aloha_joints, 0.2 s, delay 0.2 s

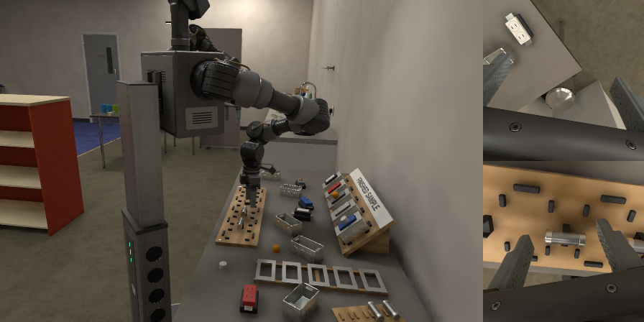R joints 74 11 -124 126 -68 -34 44, 281 -133 82, 0 0 -100, -35 -94 0, 70. L joints -51 142 28 108 -48 19 150, 501 385 318, 0 0 -100, 0 100 0, 110. Torso joints 929. Base. Camera -419 -1137 619, 52 80 -29, 84 -54 2
[-0.885, 2.473, 0.481, 1.882, -0.839, 0.326, 2.613, 1.00, 1.293, 0.184, -2.163, 2.199, -1.184, -0.592, 0.761, 0.63, 0.929, 0.000, 0.000, 0.000]

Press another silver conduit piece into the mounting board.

[-0.884, 2.474, 0.482, 1.885, -0.840, 0.324, 2.616, 1.00, 1.267, 0.576, -2.180, 2.294, -1.103, -0.691, 0.424, 0.63, 0.929, 0.000, 0.000, 0.000]
